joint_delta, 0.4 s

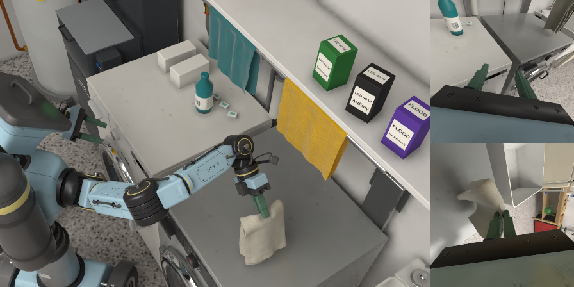R joints 35 140 -49 88 84 -96 5, 24 -766 236, -49 -50 -71, -49 -51 70, 8. L joints 72 6 -60 129 -125 70 31, 270 -170 147, 17 -88 -45, -99 -15 -7, 58. Torso joints 116. Camera -727 -746 1422, 63 11 -77, 21 -98 3

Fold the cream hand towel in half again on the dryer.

R515488507455533492463497
